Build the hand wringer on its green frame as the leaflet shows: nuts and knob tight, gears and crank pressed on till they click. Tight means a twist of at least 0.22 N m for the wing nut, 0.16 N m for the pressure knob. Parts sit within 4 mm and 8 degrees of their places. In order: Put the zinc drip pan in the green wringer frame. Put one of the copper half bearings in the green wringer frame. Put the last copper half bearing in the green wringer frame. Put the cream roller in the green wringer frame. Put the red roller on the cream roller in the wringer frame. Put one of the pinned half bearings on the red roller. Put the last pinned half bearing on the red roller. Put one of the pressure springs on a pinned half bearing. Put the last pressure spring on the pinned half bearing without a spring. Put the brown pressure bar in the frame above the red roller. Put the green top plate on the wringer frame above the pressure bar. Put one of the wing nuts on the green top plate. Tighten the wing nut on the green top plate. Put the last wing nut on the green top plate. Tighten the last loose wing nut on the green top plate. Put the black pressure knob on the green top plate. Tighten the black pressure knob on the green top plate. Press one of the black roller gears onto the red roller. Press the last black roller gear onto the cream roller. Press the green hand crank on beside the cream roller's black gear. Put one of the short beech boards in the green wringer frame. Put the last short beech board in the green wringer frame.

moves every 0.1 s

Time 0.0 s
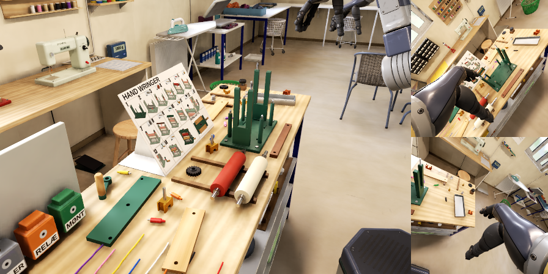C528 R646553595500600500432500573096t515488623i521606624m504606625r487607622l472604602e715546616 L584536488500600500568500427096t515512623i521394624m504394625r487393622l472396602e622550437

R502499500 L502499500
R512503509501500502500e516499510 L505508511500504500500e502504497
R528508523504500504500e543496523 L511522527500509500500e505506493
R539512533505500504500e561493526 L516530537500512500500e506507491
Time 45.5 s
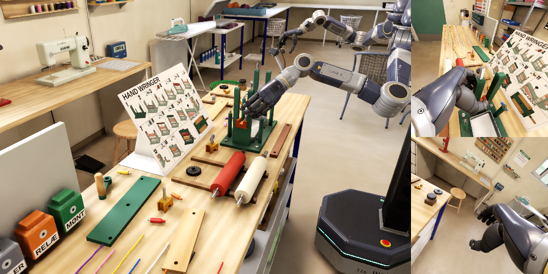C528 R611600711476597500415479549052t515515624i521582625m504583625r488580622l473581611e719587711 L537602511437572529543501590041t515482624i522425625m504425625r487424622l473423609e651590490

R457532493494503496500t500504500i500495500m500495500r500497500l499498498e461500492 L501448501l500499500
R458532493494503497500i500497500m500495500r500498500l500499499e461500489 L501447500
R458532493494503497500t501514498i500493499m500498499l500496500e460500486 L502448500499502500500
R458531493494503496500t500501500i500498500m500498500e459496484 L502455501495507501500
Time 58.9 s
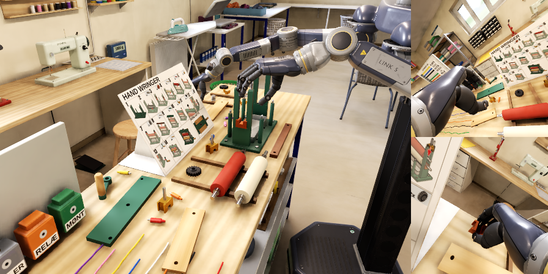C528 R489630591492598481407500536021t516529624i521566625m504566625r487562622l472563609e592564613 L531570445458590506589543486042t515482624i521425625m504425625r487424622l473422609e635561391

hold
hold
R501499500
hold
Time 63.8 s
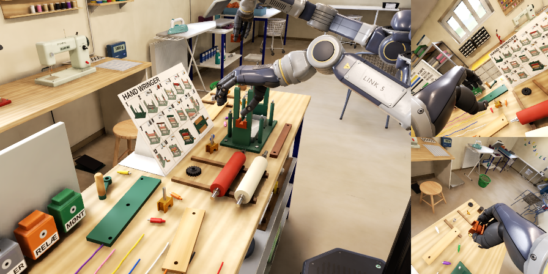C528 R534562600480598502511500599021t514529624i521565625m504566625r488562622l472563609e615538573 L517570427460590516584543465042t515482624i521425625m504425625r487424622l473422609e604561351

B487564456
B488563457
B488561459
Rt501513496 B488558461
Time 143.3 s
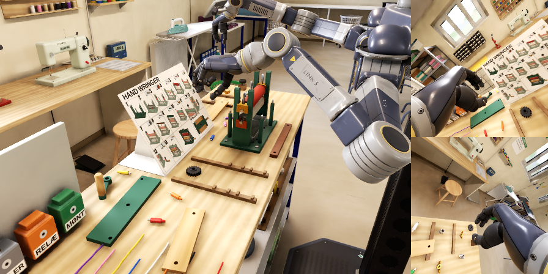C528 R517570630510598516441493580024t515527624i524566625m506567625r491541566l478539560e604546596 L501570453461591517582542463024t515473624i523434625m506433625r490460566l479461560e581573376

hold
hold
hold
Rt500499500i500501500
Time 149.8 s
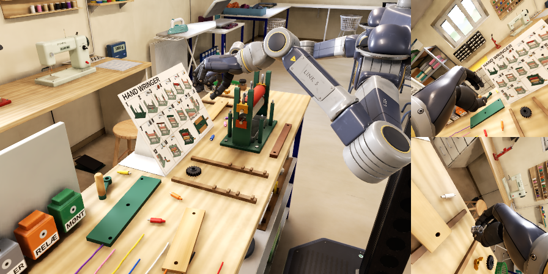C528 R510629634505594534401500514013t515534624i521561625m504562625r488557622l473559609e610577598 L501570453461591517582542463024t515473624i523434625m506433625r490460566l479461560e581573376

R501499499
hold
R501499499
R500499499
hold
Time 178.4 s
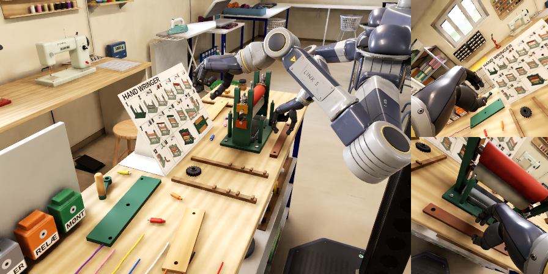C528 R575638527496599489408500540033t515523624i523572626m506572625r490540566l479539559e616584599 L501570452461591517582543463024t515473624i523434625m506433625r490460566l479461560e581573376

R501518500e503506498
R502512501e502504499
R502506500e501502500
hold
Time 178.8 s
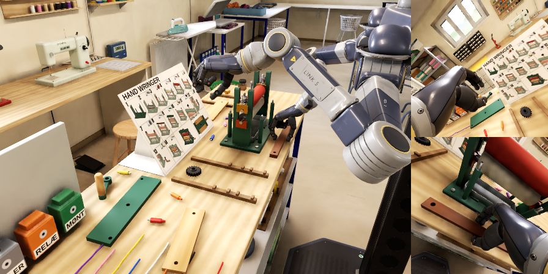C528 R575644527495599489408500540036t515521625i523573626m506572625r490540566l479539560e617586599 L501570452461591517582543463024t515473624i523434625m506433625r490460566l479461560e581573376

hold
Rt500504500i500496500m500499501
Rt500506500i500494500m500496501
R501500500t500506500i500494500
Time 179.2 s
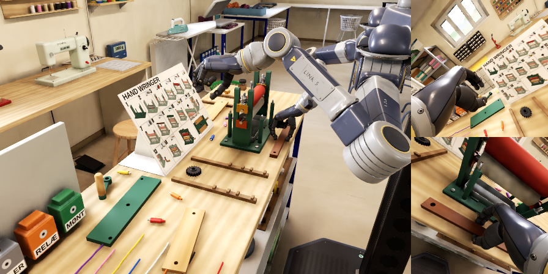C528 R575644527495599489409500540030t515525625i523568626m506571625r490540566l479539560e617586599 L501570452461591517582543463024t515473624i523434625m506433625r490460566l479461560e581573377

Rt500505500i500494500m500496501
R502501500t500499500i500494500m500495500
Ri500499500m500495500
Rm500494499
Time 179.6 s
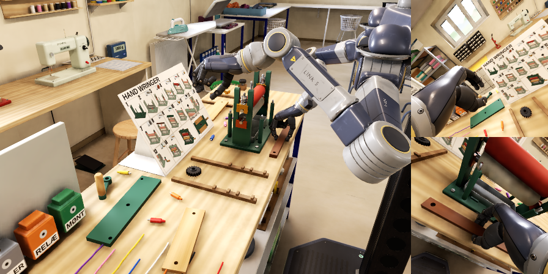C528 R575644527495599489408500540027t515524625i524566626m506566625r490540566l479539560e617586599 L501570452461591517582543463024t515473624i523434625m506433625r490460566l479461560e581573377

Ri500500499m500495500
Rt500505499i500496499m500499500
Rt502522494i499488497m500493497r500501498l500500498
Rt504536486i498482494m499486493r500500497
Rt505542481i497478491m499481491r500500497l501500497
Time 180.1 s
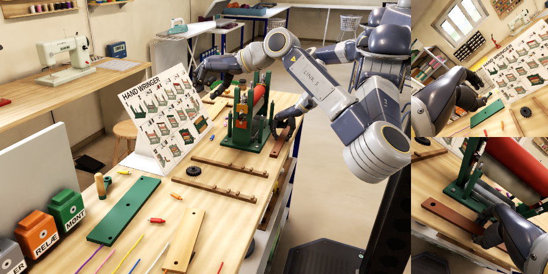C528 R575644527495599489408500540022t515527624i524564626m506564625r490540564l479539558e617586599 L501570452461591517582543463024t515473624i523434625m506433625r490460566l479461560e581573376

Rt505540481r500500497
R501500500500501500500i496478491r500500497l501500497
Rr500500497
Rr500500497l500500498
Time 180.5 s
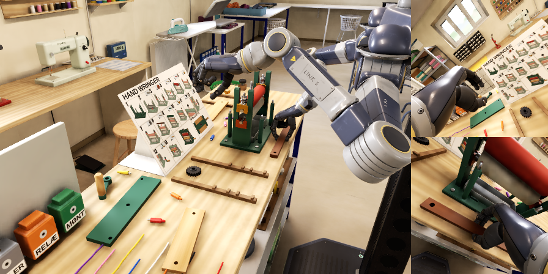C528 R575644527495599489409500541021t515527624i525564625m507564624r490540561l479539555e617587598 L501570452461591517582543463024t515473624i523434625m506433625r490460566l479461560e581573376

R501499500r500501497l500500498
R501493500500499500500
R501484501i495478491r500501498l500501498
R501474501500499500500
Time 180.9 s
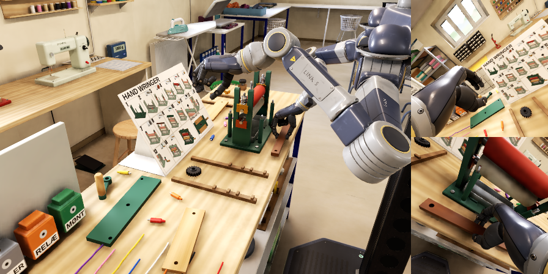C528 R575641527495599489409500540021t515528624i525564625m507564625r490541558l479540553e617585599 L501570452461591517582542463024t515473624i523434625m506433625r490460566l479461560e581573376

R501468500e495488503
R502476500i497477491r500501499l500501499e495489502
hold
hold
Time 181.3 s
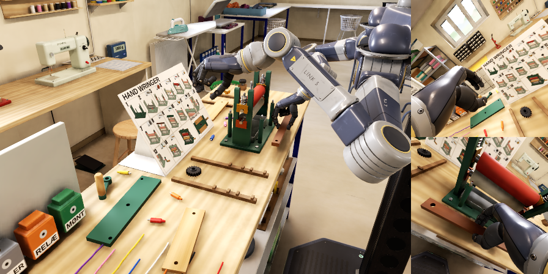C528 R576632527495599489408500540021t515528624i524564625m507564625r490542557l478541552e615582599 L501570452461591517582543463024t515473624i523434625m506433625r490460566l479461560e581573376

Rt506539482r499501499l500501499
R500498500
R496481502
R492459506500500501500e495483503
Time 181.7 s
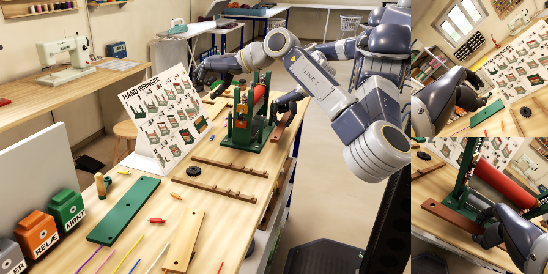C528 R574626528495599489408500540021t515528624i524564626m507564625r490542556l478542551e615581600 L501570452461591517582543463024t515473624i523434625m506433625r490460566l479461560e581573376

R490448507e493477505
R490447507e492476503
R490447507e492474502
R489447507e494461505
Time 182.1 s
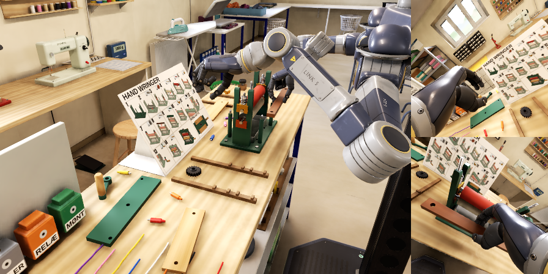C528 R569602531495599489408500540021t515528624i524564626m507564625r490542556l478542551e611570601 L501570452461591517582543463024t515473624i523434625m506433625r490460566l479461560e581573376

R489447507e499444506 Le499500501
R489447507500500501500e503448503
R487448508e508453502
R484450510500501501500e509461501
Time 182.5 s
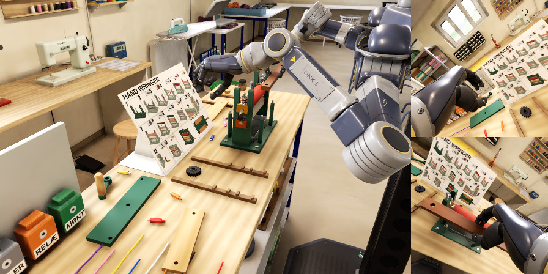C528 R562579534494599489408499540021t515528624i524564626m507564625r490542556l478542551e612547603 L501570452461590517582543463024t515473624i523434625m506433625r490460566l479461560e581573377

R475460515e506478500
R465474520e502495501
R467493519500501501500e500503501
R476510514500501502500
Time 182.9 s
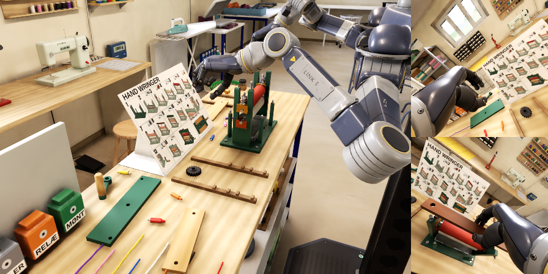C528 R549571542493599489409498541021t515528624i524564626m507564625r490542556l478542551e614542602 L501570452461591517582542463024t515473624i523434625m506433625r490460566l479461560e581573377

R488515507
R498511502500500501500
R502506500
hold
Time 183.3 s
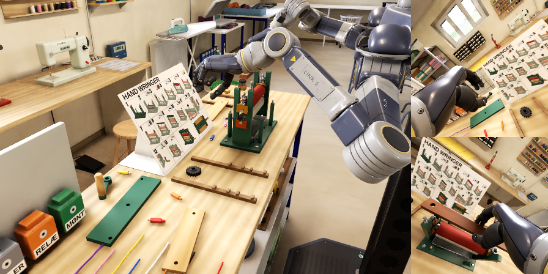C528 R546575543492599489409497541021t515528624i524564626m507564625r490542556l478542551e614545603 L501570452461590517582543463024t515473624i523434625m506433625r490460566l479461560e581573377

hold
hold
R501513500
R501525500499499500500
R501524500
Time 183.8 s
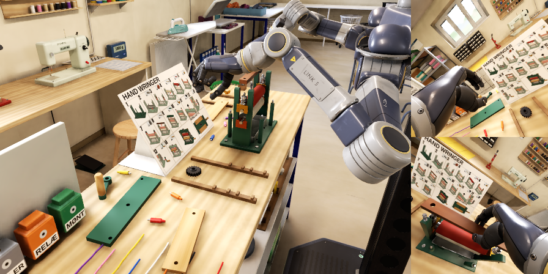C528 R546581542492599489409498541021t515528624i524564626m507564625r490542556l478542551e614549604 L501570452461591517582543463024t515473624i523434625m506433625r490460566l479461560e581573377

R502518501e502507501
R502513500
R502509500500500500500
R502507500
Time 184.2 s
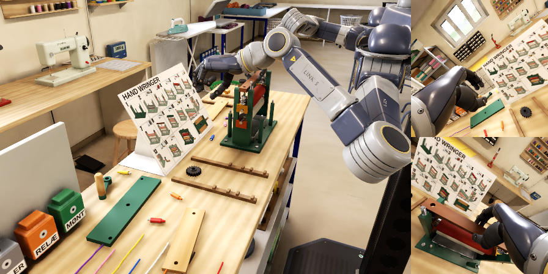C528 R546588542492599489409498541021t515528624i524564626m507564625r490542556l478542551e615552604 L501570452461591517582543463024t515473624i523434625m506433625r490460566l479461560e581573377

R501507501
R501508501
R502508500
R502504500
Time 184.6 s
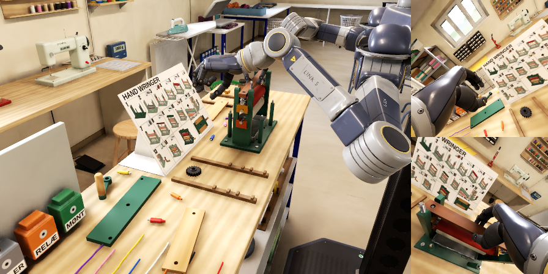C528 R546590543492599489409497541021t515528624i524564626m507564624r490542556l478542551e615554605 L501570452461591517582543463024t515473624i523434625m506433625r490460566l479461560e581573377

hold
R501504501
hold
hold
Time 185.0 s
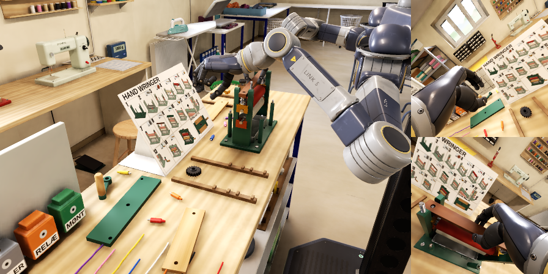C528 R546590543492599489409497541021t515528624i524564626m507564624r490542556l478542551e615554605 L501570452461590517582543463024t515473624i523434625m506433625r490460566l479461560e581573377

R502500501499500501500
R502497501497500502500
R501494501497500502500
R502491501497500502500
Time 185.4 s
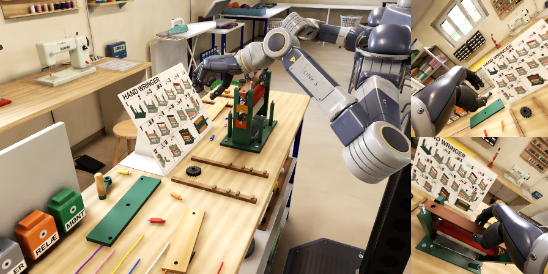C528 R546589543490599486409497541021t515528624i524564626m507564624r490542556l478542551e616555605 L501570453461591517582542463024t515473624i523434625m506433625r490460566l479461560e581573377

R502493501498500502500
hold
hold
hold
